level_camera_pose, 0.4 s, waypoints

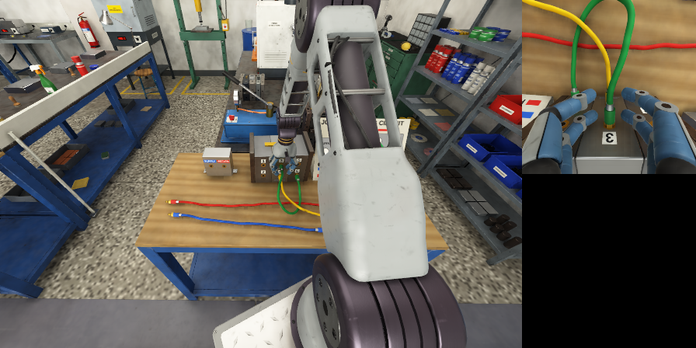R 94 599 628, 0 100 1, -100 0 -8, 36, tips 18 -26 146, 18 26 147, -18 26 147, -18 -26 147. Base. Head -25 45. Camera 1547, 0 71 71, 100 0 0
R523650407500600501400500492036t500500500i500500500m500500500r500500500 B500500500 E500500

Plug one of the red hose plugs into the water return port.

R514640401500600501402500482035t500499500m500500501r500500501 E499500
